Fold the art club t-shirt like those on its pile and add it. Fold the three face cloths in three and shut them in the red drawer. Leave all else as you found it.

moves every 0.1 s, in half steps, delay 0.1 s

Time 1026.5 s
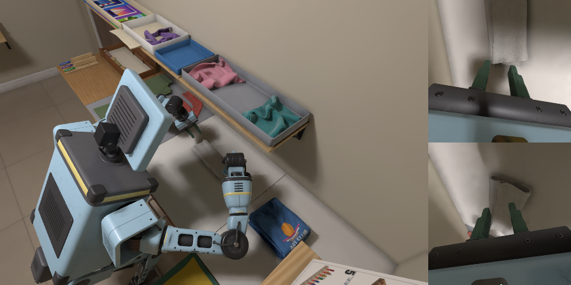C550 R523746418501586550457546422034e520723317 L481746470550586492415546473034e388731497

R459488464506480473500 L454490468525522490500
R461490465505480474500 L455490466523520491500
R464492467504482479500 L459492468520518491500
R468494472504486483500 L465494473516514494500
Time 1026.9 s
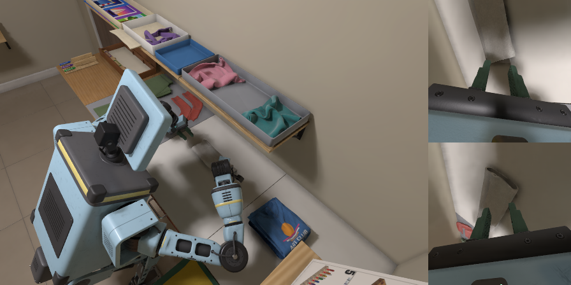C550 R514744410510583555480556420034e518722307 L471743463556583500417556497034e381731500

R472496477503488485500 L473496475513512494500e487490506
R476498482502490489500 L481496481510508495500
R488500490 L490498489506504499500
L498500496502502501500
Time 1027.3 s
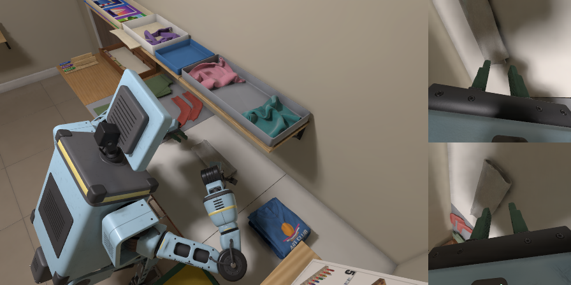C550 R508742405514580558494560420034e517722301 L465742458560580503421560510034e378729501

R499500502500500500500
R499500502
hold
R500498500498500499500 L498498499
